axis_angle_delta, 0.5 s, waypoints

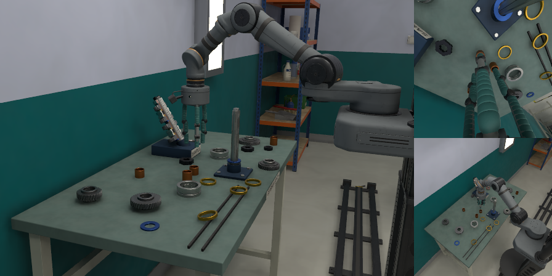R 642 -61 128, -2 0 -100, -100 0 2, 53. Base. Camera 117 1295 516, 32 -91 -25, -94 -34 2

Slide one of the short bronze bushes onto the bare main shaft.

position: 0.4 0.1 -9.1; rotation: -0.04 -1.00 0.03 0.8
